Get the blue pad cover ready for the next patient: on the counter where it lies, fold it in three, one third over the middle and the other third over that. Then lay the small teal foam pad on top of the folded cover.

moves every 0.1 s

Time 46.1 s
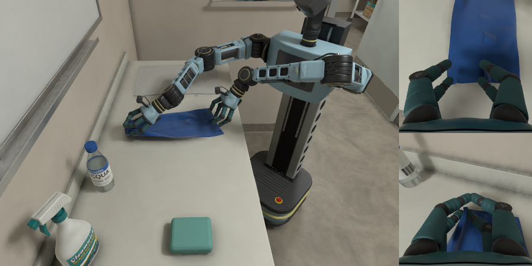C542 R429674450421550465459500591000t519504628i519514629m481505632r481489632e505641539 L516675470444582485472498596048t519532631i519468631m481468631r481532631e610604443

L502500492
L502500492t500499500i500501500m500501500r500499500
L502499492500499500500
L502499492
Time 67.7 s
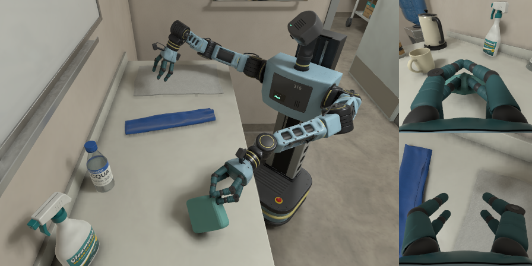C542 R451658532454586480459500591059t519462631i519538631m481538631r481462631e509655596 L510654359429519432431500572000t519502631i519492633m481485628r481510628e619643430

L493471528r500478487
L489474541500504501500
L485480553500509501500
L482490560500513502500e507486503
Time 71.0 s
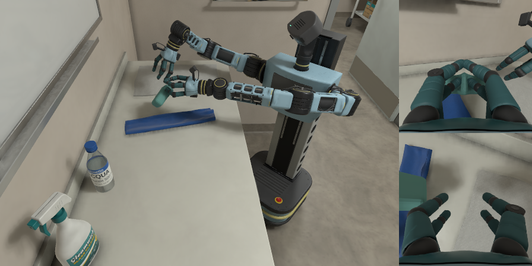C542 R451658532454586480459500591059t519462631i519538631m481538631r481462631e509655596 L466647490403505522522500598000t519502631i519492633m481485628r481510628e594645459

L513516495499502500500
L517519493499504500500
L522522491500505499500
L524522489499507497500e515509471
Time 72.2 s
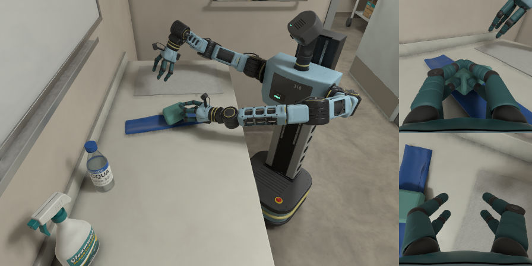C542 R451658532454586480459500591059t519462631i519538631m481538631r481462631e509655596 L482670477414516549549500587000t519502631i519492633m481485628r481510628e604645442

L506522488498507497500
L505517492498505498500
L504510496
hold
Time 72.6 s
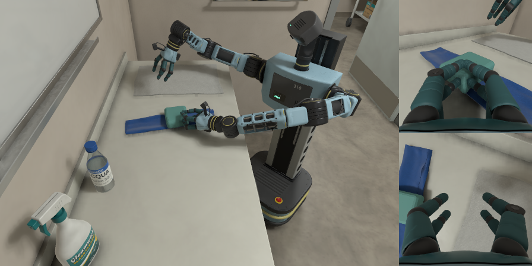C542 R451658532454586480459500591059t519462631i519538631m481538631r481462631e509655596 L484676474418519554555500583000t519502631i519492633m481485628r481510628e603646443

hold
hold
L501500500
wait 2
Lt500481488i500532478m500520490r500481490
Lt500500497i500511492m500506498r500497498
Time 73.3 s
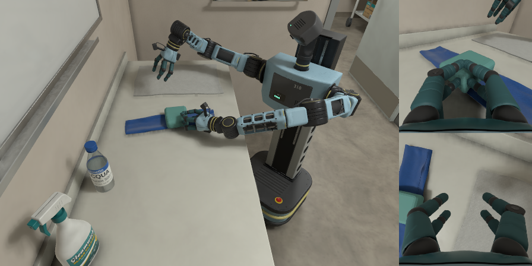C542 R451658532454586480459500591059t519462631i519538631m481538631r481462631e509655596 L484677474418520554555500583000t519502631i519493633m481485628r481510628e603647443

Lt500521500i500485498m500488502r500516503
Lt500525500i500475499m500482503r500522503
Lt500522501i500475501m500482502r500521502
Lt500515500m500489501
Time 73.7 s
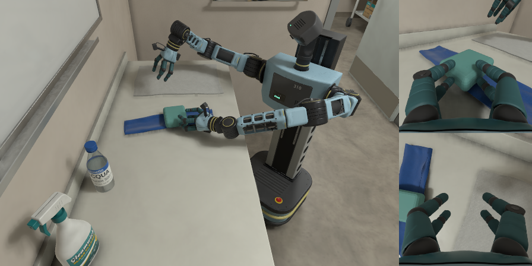C542 R451658532454586480459500591059t519462631i519538631m481538631r481462631e509655596 L484677474418520554555500583039t519527631i519472631m481468631r481532631e603647443

Lm500496500r500505500
Lr500499500
L502499500i500498500m500501500r500498500
hold
L504497499t500510500i500489500m500491500r500509500
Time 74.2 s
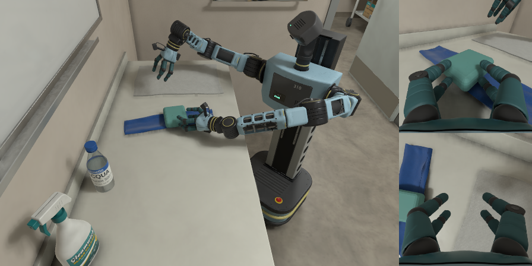C542 R451658532454586480459500591059t519462631i519538631m481538631r481462631e509655596 L484677474418520554555500583049t519533631i519467631m481466631r481533631e603647443

L507494497
L511489494
L516484490
L520476485500499500500
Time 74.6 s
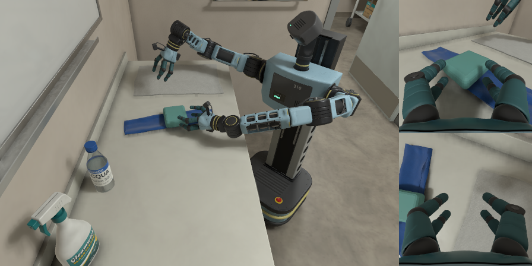C542 R451658532454586480459500591059t519462631i519538631m481538631r481462631e509655596 L486674472418520554555500583068t519542631i519458631m481458631r481542631e606644441

L524468480500497500500r500501500
L526461475500495500500
L528455470500493500500
L529452467500492500500
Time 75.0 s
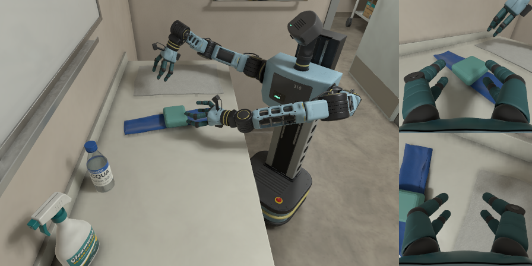C542 R451658532454586480459500591059t519462631i519538631m481538631r481462631e509655596 L494663465416520550551500586069t519542631i519457631m481458631r481543631e615635436

L529450466500491500500
L527453469500492500500
L522461474500493500500
L516472482500495500500
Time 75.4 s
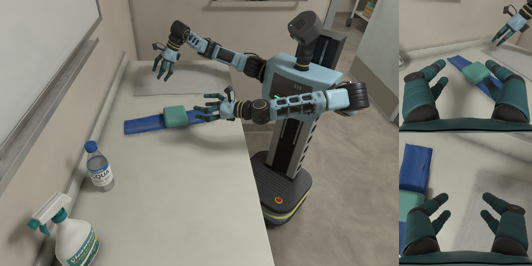C542 R451657532454586480459500591059t519462631i519538631m481538631r481462631e509655596 L503647453411520541542500591069t519542631i519457631m481458631r481543631e627624436

L509484490
hold
hold
hold
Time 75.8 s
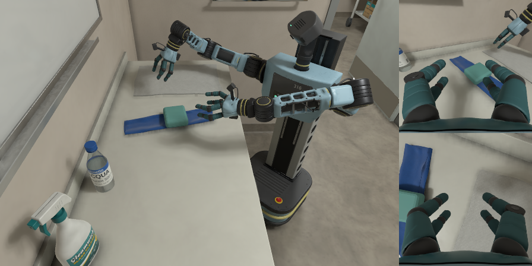C542 R451658532454586480459500591059t519462631i519538631m481538631r481462631e509655596 L504644451410520539540500592069t519542631i519457631m481458631r481543631e629622436

hold
hold
hold
hold
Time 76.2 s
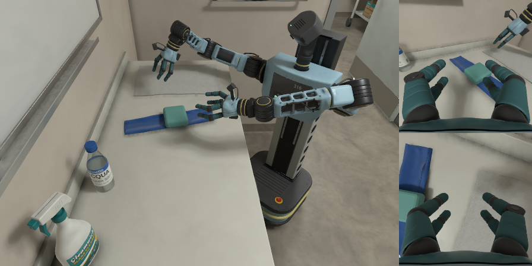C542 R451658532454586480459500591059t519462631i519538631m481538631r481462631e509655596 L504644452410520539540500592069t519542631i519457631m481458631r481543631e629622436

hold
hold
hold
hold
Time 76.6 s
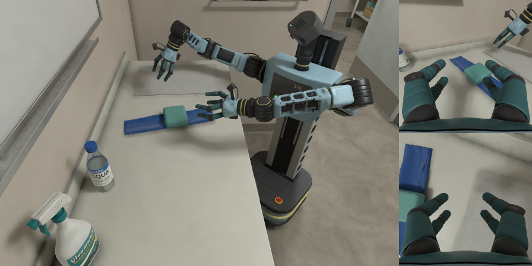C542 R451658532454586480459500591059t519462631i519538631m481538631r481462631e509655596 L504644452410520539540500592069t519542631i519457631m481458631r481543631e629622436

done
